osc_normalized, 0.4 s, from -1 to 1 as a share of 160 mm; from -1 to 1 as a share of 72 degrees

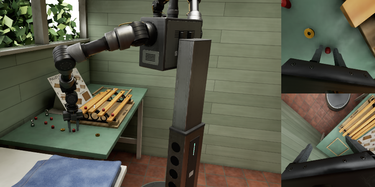R 429 -317 563, 0 0 -100, 0 100 0, 110. L 405 453 0, 0 -1 -100, -37 -93 1, 36. Base. Camera -768 1102 642, 66 -69 -30, -72 -70 3

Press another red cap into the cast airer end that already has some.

[0.000, 0.000, 0.000, 0.000, 0.000, 0.000, -1.00, 0.002, 0.001, -0.004, 0.002, -0.001, 0.000, 1.00, 0.000, 0.000, 0.000]
